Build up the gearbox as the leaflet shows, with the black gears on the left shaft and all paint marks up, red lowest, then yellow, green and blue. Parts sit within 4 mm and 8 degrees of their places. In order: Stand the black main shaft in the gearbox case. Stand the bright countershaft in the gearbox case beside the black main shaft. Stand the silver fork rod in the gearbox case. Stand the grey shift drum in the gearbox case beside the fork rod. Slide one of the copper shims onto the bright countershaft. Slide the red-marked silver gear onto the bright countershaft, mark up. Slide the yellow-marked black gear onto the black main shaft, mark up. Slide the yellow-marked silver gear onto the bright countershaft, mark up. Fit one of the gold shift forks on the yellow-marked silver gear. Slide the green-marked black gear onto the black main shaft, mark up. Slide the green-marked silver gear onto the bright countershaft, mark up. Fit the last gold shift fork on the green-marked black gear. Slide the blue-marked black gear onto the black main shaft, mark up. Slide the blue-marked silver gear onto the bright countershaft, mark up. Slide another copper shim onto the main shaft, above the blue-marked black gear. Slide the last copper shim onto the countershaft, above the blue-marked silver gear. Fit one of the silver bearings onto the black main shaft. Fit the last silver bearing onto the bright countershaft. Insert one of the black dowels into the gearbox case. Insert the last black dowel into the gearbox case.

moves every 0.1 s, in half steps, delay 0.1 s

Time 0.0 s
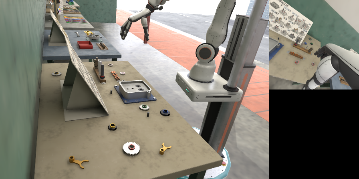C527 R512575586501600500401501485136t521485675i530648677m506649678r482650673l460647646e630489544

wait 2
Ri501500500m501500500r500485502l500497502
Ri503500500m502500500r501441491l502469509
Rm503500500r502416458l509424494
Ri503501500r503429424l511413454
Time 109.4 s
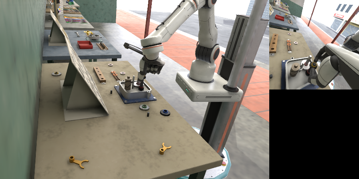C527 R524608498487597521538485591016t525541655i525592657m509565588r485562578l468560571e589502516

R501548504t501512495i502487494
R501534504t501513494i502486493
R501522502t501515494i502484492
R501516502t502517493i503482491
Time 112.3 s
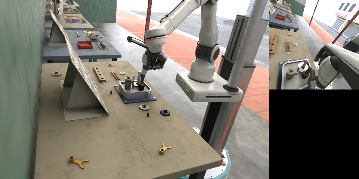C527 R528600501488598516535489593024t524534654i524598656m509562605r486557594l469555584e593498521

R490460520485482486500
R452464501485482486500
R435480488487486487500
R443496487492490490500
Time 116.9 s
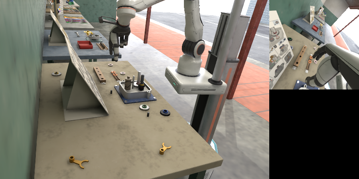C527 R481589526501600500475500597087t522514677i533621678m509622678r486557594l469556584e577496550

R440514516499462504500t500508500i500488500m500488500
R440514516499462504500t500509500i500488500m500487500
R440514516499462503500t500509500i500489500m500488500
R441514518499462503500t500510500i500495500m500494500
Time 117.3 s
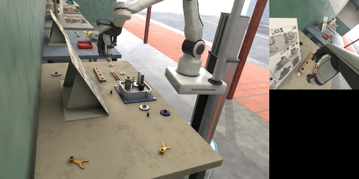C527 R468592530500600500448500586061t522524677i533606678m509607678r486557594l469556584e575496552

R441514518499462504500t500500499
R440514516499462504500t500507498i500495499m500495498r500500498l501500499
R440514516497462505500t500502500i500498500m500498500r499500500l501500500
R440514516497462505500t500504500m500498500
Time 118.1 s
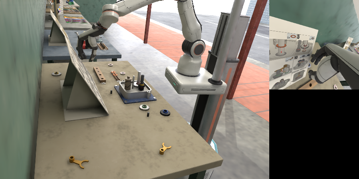C527 R441599536501600500410501543034t522540675i534595677m509595677r486557592l470556583e565500556

R442514517497462505500
R441514518497464505500
R440514516497464503500
R436514517499462503500
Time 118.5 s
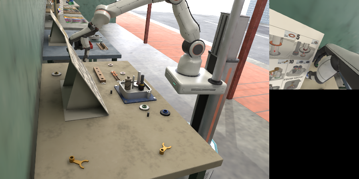C527 R428603539501600499401501516042t522535676i533598678m509599678r486557594l469556585e557504559

R437514519499462504500
R441514518497464503500
R441516518497462503500
R438518517497462503500
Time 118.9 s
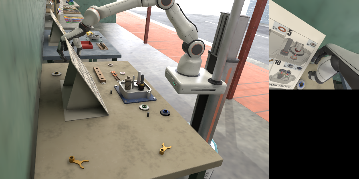C527 R415606543501600500401501488042t522535676i533598678m509599678r486557594l469556585e545513563

R440526516497464503500
R441538513496464501500
R453554511496472501500
R467564509497480503500
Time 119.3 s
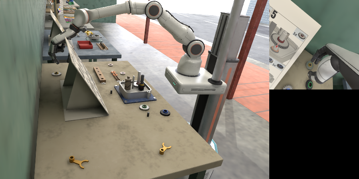C527 R401612546502600500408502460042t522535676i533598678m509599678r486557594l469556585e531530567

R484554503497490503500
R496538499
R500516500
R503506501
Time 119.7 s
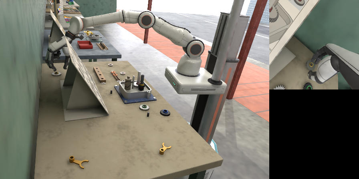C527 R397623547502600499412501452042t522535676i533598678m509599678r486557594l469556585e525542569

hold
hold
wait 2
R502498499
R503498497
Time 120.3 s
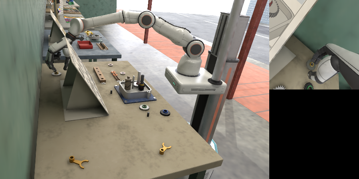C527 R397624547501600499412500452042t522535676i533598678m509599678r486557594l469556585e525541569

hold
hold
hold
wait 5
R503478501
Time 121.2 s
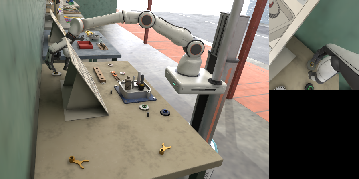C527 R397624547501600498412500452042t522535676i533598678m509599678r486557594l469556585e525541569

R503456501
R501440502
R502442499502498499500
R502460499
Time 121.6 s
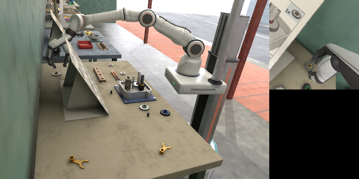C527 R397617547500600498412500452042t522535676i533598678m509599678r486557594l469556585e526539569

R504478499503500501500
R503492501
hold
hold
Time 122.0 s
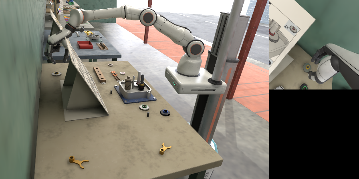C527 R397611547500600500412500452042t522535676i533598678m509599678r486557594l469556585e526538568

hold
B500499500
B502491500
B506476500
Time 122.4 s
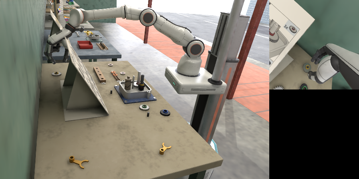C527 R397611547500600500412500452042t522535676i533598678m509599678r486557594l469556585e526538568

B509461501
B511454501
B511455500
B509463500
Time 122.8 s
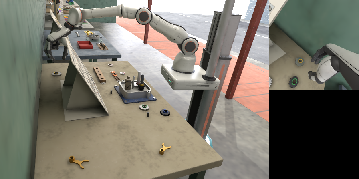C527 R390611563500600500412500452042t522535676i533598678m509599678r486557594l469556585e521538582

B505477500
hold
hold
hold
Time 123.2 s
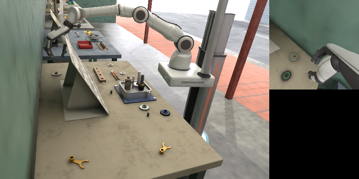C527 R387611571500600499412500452042t522535676i533598678m509599678r486557594l469556585e516538593

hold
hold
hold
hold
R504488486500498500500
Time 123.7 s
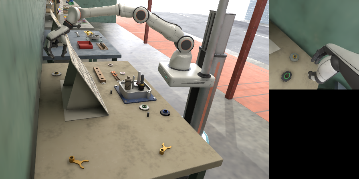C527 R387611570500600500412500452042t522535676i533598678m509599678r486557594l469556585e517538592

R509482470500494500500
R513494445500488500500
R516516427497486499500
R517534418497484499500
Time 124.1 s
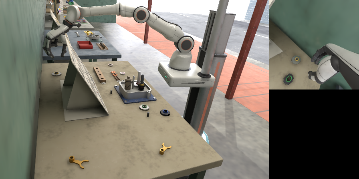C527 R388609564500600500415500448042t522535676i533598678m509599678r486557594l469556585e517538590

R518538420500484500500
R515540438500488500500
R511542456497492499500
R506538479
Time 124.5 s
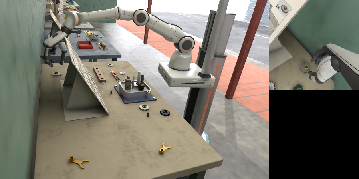C527 R391618547501600500421501439042t522535676i533598678m509599678r486557594l469556585e516541584

R503528495
R503514501
hold
hold
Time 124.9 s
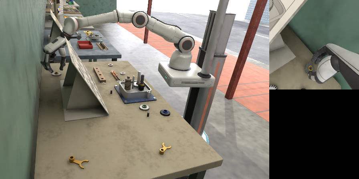C527 R392624544502600499422501437042t522535676i533598678m509599678r486557594l469556585e515544583

hold
hold
R501498502
R501498504
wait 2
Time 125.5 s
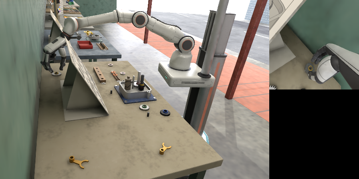C527 R392624544501600499422500437042t522535676i533598678m509599678r486557594l469556585e515544583

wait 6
R503510501
R503522501
R503524501
R501516502
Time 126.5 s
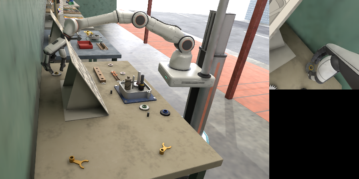C527 R392627544502600499422500437042t522535676i533598678m509599678r486557594l469556585e514544583

hold
Rm500501501
R503506503500500500500
Rm500502502
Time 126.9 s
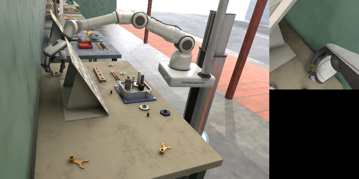C527 R391628544501600498422500437042t522535676i533598678m509597677r486557594l469556585e514545583

hold
Rt500502500i500498500m500500501
R503504503t500504500i500496500m500497501
Rm500496501
R503504503t500504500i500496500
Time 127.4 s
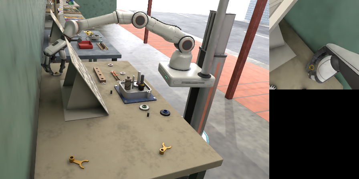C527 R391628544500600498422499437037t522537676i533595678m509596678r486557594l469556585e514544583

Rt499503500i500496500m500495500
Rt499499500i500496500m499500500
Ri500496500
Ri500496500
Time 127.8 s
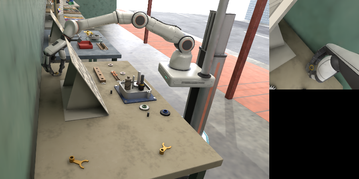C527 R391628544500600498422499437033t521538677i533591678m509594678r486557594l469556585e514544583

R505504503t500499500i500496500m500501500
R505500503i500495500
R505494503t501505499i500498499m501498499r500500499l501500499
R503486501t501507499i500499499m500496499r500501497l501500497
R503478501t501508499i500499499m500496499r500500496l501500496
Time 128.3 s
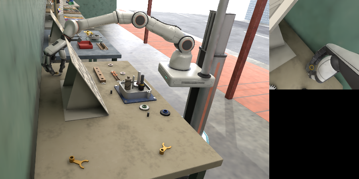C527 R391628545501600498422500437031t521538676i533586678m509595678r486557594l469556585e514544583

R503472501t500506499m500497500r500500496
R503474501t499500501i500498501m500498501r500500503l500500502
R503482501t499500501m500497501
R503492501t500500501i500498501m500496501
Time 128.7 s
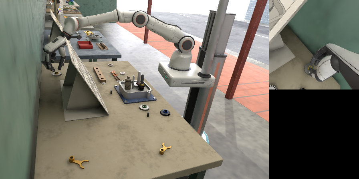C527 R391623545501600498422500437021t522546675i534586677m509590677r486557590l470556582e515543583

Rt500503500i500495500m500495500
Rt500504500i500495500m500495500
Rt500504500i500494500m500495500
Rt500504500i500495500m500495500
